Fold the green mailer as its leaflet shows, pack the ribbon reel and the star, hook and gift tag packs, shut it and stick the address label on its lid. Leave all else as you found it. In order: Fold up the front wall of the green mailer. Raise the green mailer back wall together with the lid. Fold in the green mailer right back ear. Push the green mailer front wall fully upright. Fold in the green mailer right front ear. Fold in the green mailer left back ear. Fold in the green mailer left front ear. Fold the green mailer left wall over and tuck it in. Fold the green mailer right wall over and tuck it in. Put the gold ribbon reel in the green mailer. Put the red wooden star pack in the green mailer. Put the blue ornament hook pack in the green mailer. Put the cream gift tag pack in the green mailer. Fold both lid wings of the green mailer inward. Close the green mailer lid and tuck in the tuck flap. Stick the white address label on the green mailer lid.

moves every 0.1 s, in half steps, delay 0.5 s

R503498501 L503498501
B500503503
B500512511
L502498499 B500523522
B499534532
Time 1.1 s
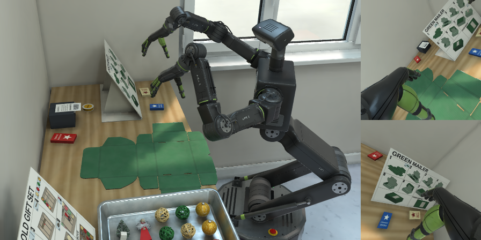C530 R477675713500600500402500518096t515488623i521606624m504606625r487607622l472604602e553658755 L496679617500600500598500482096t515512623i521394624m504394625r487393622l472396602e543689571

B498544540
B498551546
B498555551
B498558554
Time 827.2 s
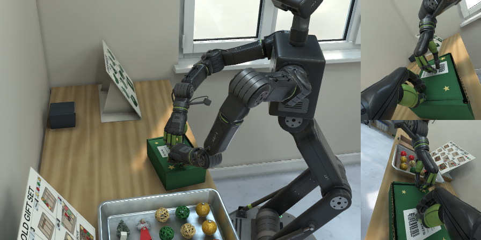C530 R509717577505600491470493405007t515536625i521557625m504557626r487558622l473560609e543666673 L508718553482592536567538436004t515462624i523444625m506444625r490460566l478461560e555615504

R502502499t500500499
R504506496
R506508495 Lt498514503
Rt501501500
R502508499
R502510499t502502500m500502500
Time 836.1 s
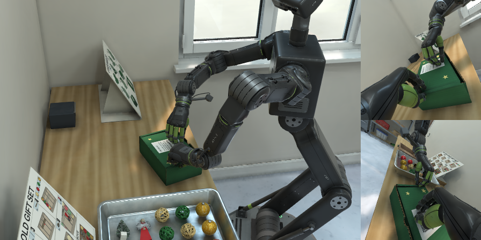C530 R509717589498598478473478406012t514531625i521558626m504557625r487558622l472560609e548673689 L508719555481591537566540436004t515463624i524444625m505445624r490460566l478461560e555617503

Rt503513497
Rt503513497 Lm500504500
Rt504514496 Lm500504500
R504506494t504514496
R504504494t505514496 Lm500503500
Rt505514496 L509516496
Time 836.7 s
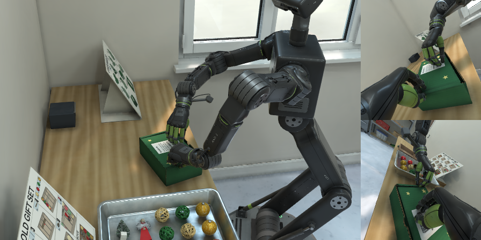C530 R509718588497597477474477406012t514531626i521558626m504557625r487558622l472560609e549674689 L507719555481591536566539436004t515463624i524444625m506445624r490460566l478461560e555617503

Rt505514496 Lm500503501
Rt506515495 Lm500503501
R504504498 Lm500502501
R496504506t506515495 Lt501500500
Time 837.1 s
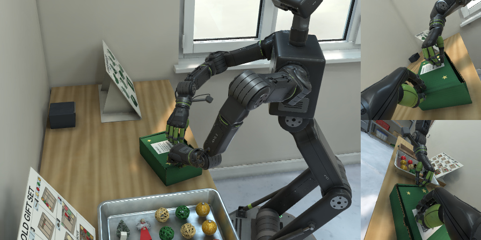C530 R509718588497597478474477406009t513533625i521558626m504557625r487558622l472560609e549674689 L507719555481591536566539436004t515463624i524444625m506445624r490460566l478461560e555617503

R488502521t499495502 L507516496m500502501
R488502524t497491503 Lt500500501
R488506524t497491503 Lt499500500
R489508523t497493502 L507514496
R488510524t497492502 Lm500502501
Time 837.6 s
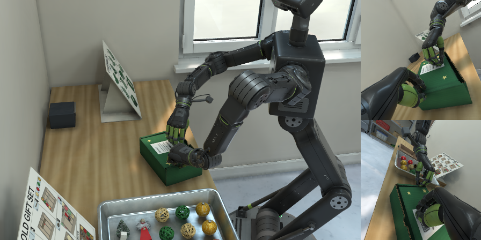C530 R509719588497597477474477406000t518545622i521558626m504557625r487558622l472560609e549674689 L508719554481591536567539437004t515463624i524444625m506445625r490460566l478461560e555617503

R487510527t496490503
R485510528t495488503 L506516499
R485512528t494486504
R486512530t494485504 Lm499502500
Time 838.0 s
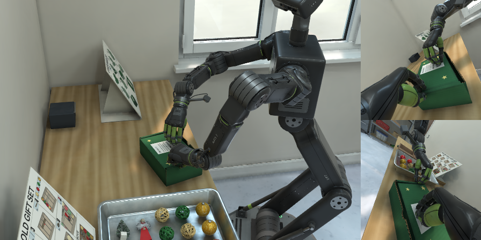C530 R507719592497597476474476406000t518543622i521558626m504557625r487558622l472560609e550675691 L508719554481591537567539437004t515463625i524444625m507444625r490460566l478461560e555617503

R486514530t493483504
R490514525t493481504
R495514516t492480504
Rt492479504
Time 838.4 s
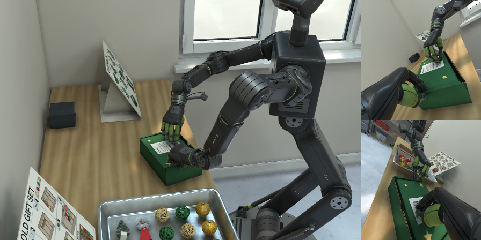C530 R504719596497597476474476406000t518544622i521558626m504557625r487558622l472560609e551675694 L508719554481591537567539437004t515463624i524444625m507444626r490460566l478461560e555617503

Rt492478504
Rt492477504
Rt491476504 Lm500503500
Rt491476504
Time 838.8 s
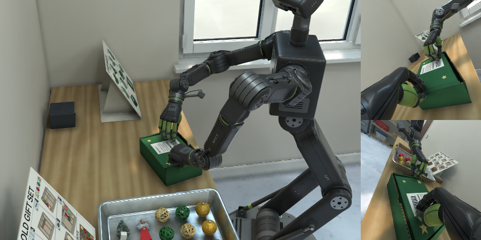C530 R502719601497597476474476407000t517543622i521558626m504557625r487558622l472560609e551675696 L508719554481591537567539437004t515463624i524444625m506443625r490460566l478461560e555617503

R498512510t491475503
R498506510t492475503
R497496508503502501500
R499484503
R496478493t498489500
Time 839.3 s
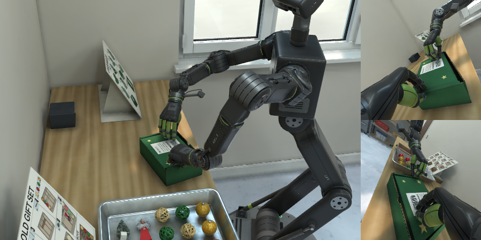C530 R501719601497597476474476407002t516541623i521558626m504557625r487558622l472560609e551675696 L508719554481591537566539437004t515462624i524444625m506443625r490460566l478461560e555617503

R491478478t503506499
R488486468t506517498 L507514496
R488494463t506518498
R486496464 Lm500502501
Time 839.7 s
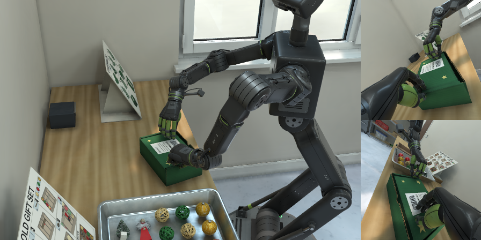C530 R501718601497597476474476406012t511530626i521558626m504557625r487558622l472560609e551674696 L508719554481591537567539437004t515462624i524444625m506443625r490460566l478461560e555617503

R486498467t502506499
R486498467500502500500
R488498463
R488496463 Lm499502501
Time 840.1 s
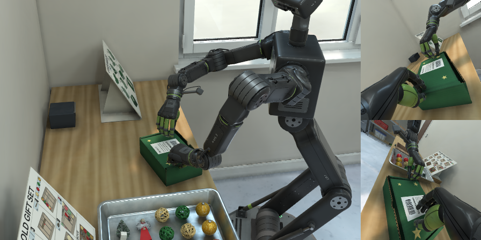C530 R499714598497597477473477406019t511524626i521558626m504557625r487558622l472560609e549672692 L508719554481591537567539436004t515463624i524444625m506444625r490460566l478461560e555617503

R486498464
R486500467e491486460
R486500469e490478462 Lm500502501
R485502470e490478462
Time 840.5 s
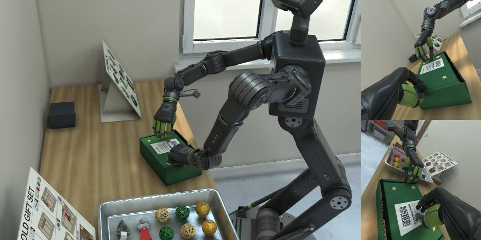C530 R496714590497597477473477406007t515536624i521558626m504557625r487558622l472560609e547672684 L508719554481591537567539437004t515463624i524444625m507444625r490460566l478461560e555617503

R487508471e494482461
R489512479 Lm500502502
R494514487
R499514498
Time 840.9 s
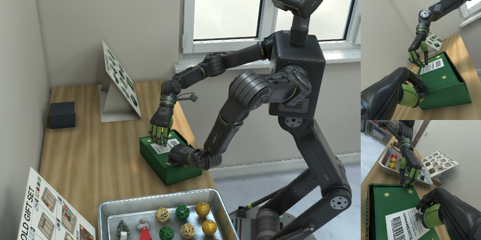C530 R493714582497597477473477407006t515536624i521558626m504557625r487558622l472560609e545670675 L508719554481591537567539436004t515463624i524444625m506444625r490460566l478461560e555617503

R501506502 Lm500501501
hold
L507514496
hold
